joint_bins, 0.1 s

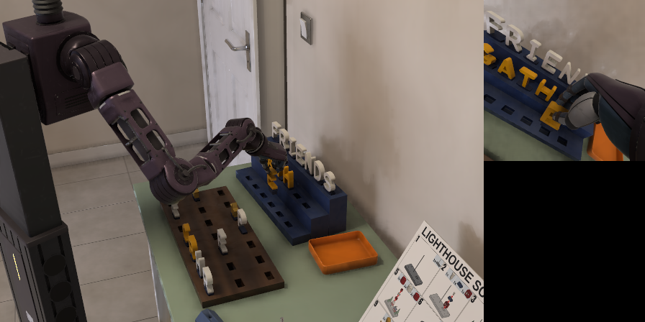R joints 5 40 -13 105 23 -59 45, 486 -273 168, 11 19 -98, 95 -31 5, 8, tips 14 29 105, 20 50 106, 5 49 105, -8 36 47, -18 35 43. Torso joints 808. Base. Camera -541 -1447 1063, 54 69 -48, 77 -64 -4

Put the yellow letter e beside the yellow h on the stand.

135 128 126 117 133 132 122 0 128 128 128 128 128 128 128 128 128 128 128 128 128 128 128 128 128 128 128
